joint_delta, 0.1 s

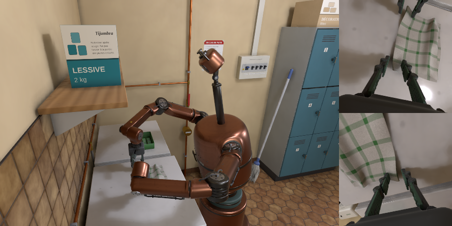R joints 128 28 -110 59 -55 86 139, 670 23 36, 0 -16 -99, 100 -2 0, 40. L joints 95 76 -79 78 -51 77 108, 674 232 37, -1 -50 -86, -100 2 1, 40. Torso joints 199. Camera 734 1153 890, -22 -89 -39, -97 24 0

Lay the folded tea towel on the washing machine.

R490498498506494486505500 L488498499503496486495500
